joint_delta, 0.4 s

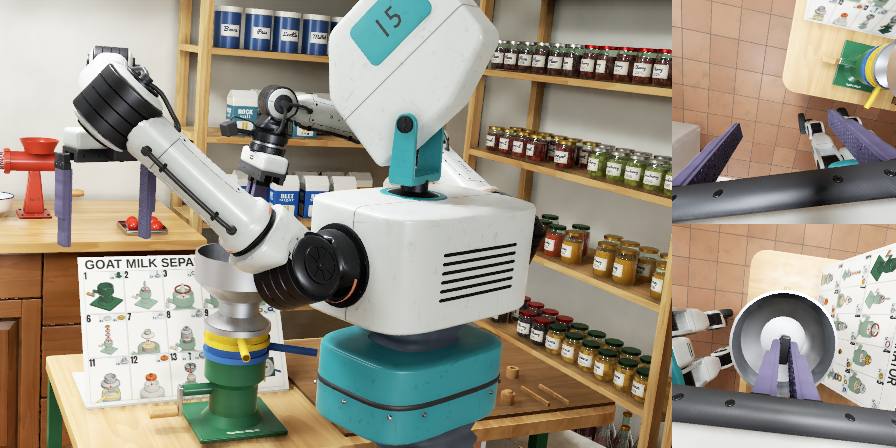R joints 114 16 -88 83 -68 90 -1, 466 0 1162, 6 17 -98, 94 -35 0, 13. L joints -25 135 42 93 -49 94 -149, 426 310 1208, 0 0 -100, 0 -100 0, 128. Torso joints 407. Base. Camera -799 1010 1530, 70 -69 -20, -69 -72 8

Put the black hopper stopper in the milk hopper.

R499500499501500499500523 B500500500
